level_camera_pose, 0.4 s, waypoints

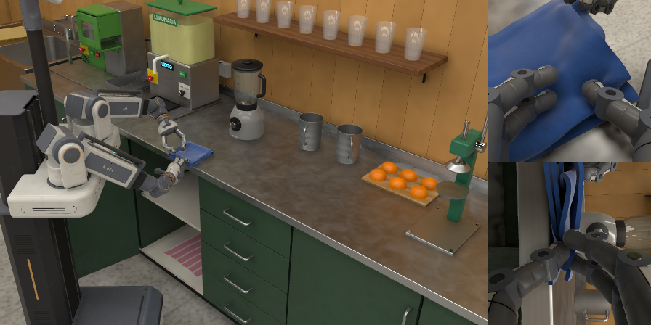R -254 1153 2050, 32 5 94, 2 -100 5, 0, tips 0 -8 146, 12 3 147, -12 4 147. L -293 1144 2171, 47 58 -67, -88 28 -38, 20, tips 0 19 145, 12 -18 146, -12 -18 147. Camera 2073, 0 49 87, 100 -1 0
R437788763532505594502400505000t500500500i500500500m500500500 L427786793547558433412528462020t500500500i500500500m500500500

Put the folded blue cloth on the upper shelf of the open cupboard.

R438786762531507595502400507001t500523487i500482490m500480489 L427786793547558433412528463023t500503501m500499500
